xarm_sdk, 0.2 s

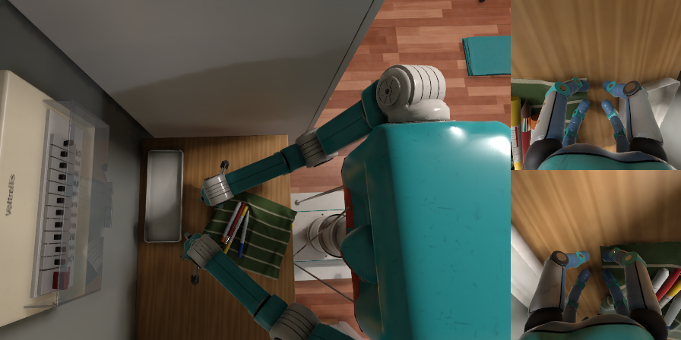R 467 -158 16, 18 -6 -98, -40 91 -13, 30, tips 0 -22 123, 22 0 123, 0 21 123, -21 0 123. L 529 4 17, 29 -5 -96, 78 59 21, 30, tips 0 22 123, 22 0 123, 0 -22 123, -22 0 123. Base. Camera 337 -31 1111, -1 -18 -98, -100 5 0
right.set_servo_cartesian([466.6, -157.6, 15.7, -172.4, 7.7, -154.9])
right.set_gripper_position(200)
right.move_thumb(0.0, -21.5, 123.1)
right.move_index(21.7, 0.0, 123.2)
right.move_middle(0.0, 21.5, 123.3)
right.move_ring(-21.2, 0.0, 123.3)
left.set_servo_cartesian([528.9, 3.6, 17.2, 167.9, 11.9, 124.7])
left.set_gripper_position(206)
left.move_thumb(0.0, 21.9, 123.4)
left.move_index(21.8, 0.0, 123.3)
left.move_middle(0.0, -22.0, 123.3)
left.move_ring(-21.9, 0.0, 122.8)
base.move(0.0, 0.0, 0.0)

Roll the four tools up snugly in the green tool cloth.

right.set_servo_cartesian([477.3, -154.0, 12.9, -172.4, 7.6, -152.9])
right.set_gripper_position(209)
right.move_index(23.3, 0.0, 123.6)
right.move_middle(0.0, 23.4, 124.1)
right.move_ring(-21.2, 0.0, 123.5)
left.set_servo_cartesian([532.0, 12.6, 14.4, 167.1, 12.5, 126.6])
left.set_gripper_position(216)
left.move_index(23.2, 0.0, 124.3)
left.move_middle(0.0, -23.2, 123.7)
left.move_ring(-22.0, 0.0, 122.5)
base.move(0.1, 0.0, 0.0)
